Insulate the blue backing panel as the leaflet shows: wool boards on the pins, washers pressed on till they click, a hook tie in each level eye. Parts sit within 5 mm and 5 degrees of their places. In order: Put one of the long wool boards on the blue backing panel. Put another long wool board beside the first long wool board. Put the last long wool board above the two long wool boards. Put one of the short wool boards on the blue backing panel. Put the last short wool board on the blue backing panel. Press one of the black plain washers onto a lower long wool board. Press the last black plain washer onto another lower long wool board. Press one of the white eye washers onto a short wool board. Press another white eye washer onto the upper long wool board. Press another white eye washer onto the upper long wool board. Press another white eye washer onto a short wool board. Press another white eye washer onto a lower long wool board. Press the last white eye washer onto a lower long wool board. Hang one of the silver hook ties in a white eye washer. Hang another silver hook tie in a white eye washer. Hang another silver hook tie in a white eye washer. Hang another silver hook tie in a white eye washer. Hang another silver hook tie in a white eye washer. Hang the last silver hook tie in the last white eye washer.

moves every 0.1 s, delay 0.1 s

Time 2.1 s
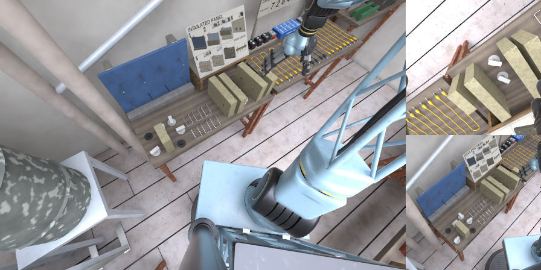C565 R592643400502600501401501513152t500408676i530589678m500589678r470589678e580507305

R473521512508493486500t500510500i500490500m500490500r500490500
R472521511508492485500t500510499i500490499m500490499r500490499e479501511
R471521511508491484500t500509499i500490499m500490499r500490499e483504514
R472523513507491484500t500507500i500490500m500490500r500490500e485507519
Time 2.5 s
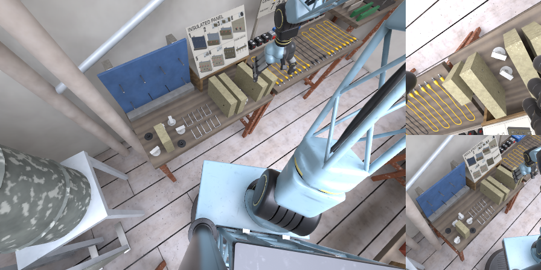C565 R582652405519598512402518504134t500420676i530577678m500577678r470577678e573508309

R470524513507490485500t500506500i500490500m500490500r500490500e485510524
R468525514506490486500t500507500i500489500m500489500r500489500e485513529
R467526515505490486500t500508500i500488500m500488500r500488500e481516534
R465528516503490487500t500508499i500488500m500488500r500488500
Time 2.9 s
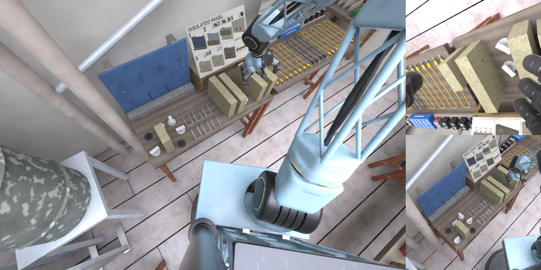C565 R570661411535591523408538494113t500427676i530564678m500564678r470564678e567512318

R461531518500489489500t500508499i500488500m500488500r500488500
R459534520498488491500t500509500i500489500m500489500r500489500
R459535521495488495500t500509500i500489500m500489500r500489500
R460536520493488499500t500510500i500495500m500495500r500495500
